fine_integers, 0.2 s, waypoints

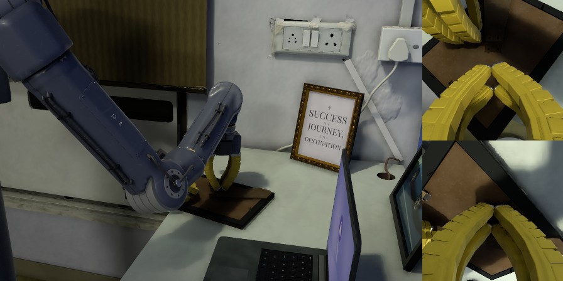R 553 -249 18, -8 -2 -100, 82 -57 -6, 0. L 463 -238 26, 66 -38 -65, -50 -86 0, 0. Camera -248 -1014 571, 66 66 -35, 71 -70 1
55255,-24874,1752,-27668,-14419,1330,0,46253,-23778,2554,25763,-6954,11880,0

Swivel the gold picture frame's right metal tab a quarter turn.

55588,-24830,1473,-27702,-14569,1007,0,46178,-23560,447,25841,-6980,11810,0
